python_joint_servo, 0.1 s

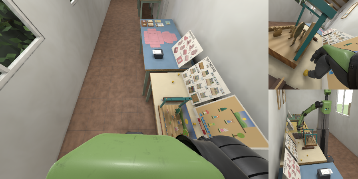R joints -45 45 58 35 43, 124 -511 863, 17 1 -99, 98 4 17, 35, tips 15 22 125, 24 71 126, 7 72 126, -10 40 66. Torso joints 931. Base. Camera 117 2 1670, 51 2 -86, 3 -100 0
arm.servo_j([-0.793, 0.785, 1.015, 0.609, 0.756])
arm.gripper.move(0.035)
arm.move_thumb(0.015, 0.022, 0.125)
arm.move_index(0.024, 0.071, 0.126)
arm.move_middle(0.007, 0.072, 0.126)
arm.move_ring(-0.010, 0.040, 0.066)
torso.move(0.931)
base.move(0.000, 0.000, 0.000)

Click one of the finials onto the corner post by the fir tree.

arm.servo_j([-0.791, 0.777, 0.995, 0.626, 0.745])
arm.move_ring(-0.010, 0.041, 0.065)
